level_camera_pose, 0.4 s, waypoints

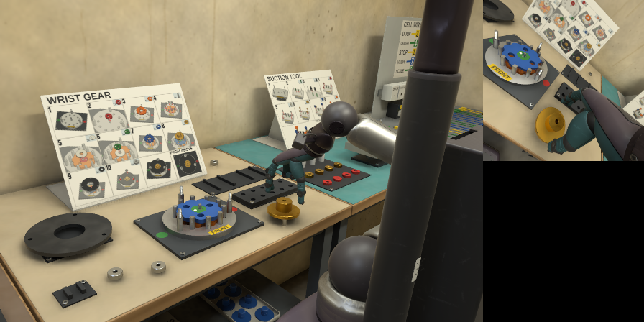R 128 414 930, 0 100 0, -72 0 69, 82, tips 15 -1 125, 23 95 127, 6 98 125, -10 40 66, -21 40 59. Base. Camera 1338, 2 34 94, 100 -5 0
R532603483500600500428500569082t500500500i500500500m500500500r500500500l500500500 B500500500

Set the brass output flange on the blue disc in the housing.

R532609482500600500428500569058t500511499i500489499m500485500
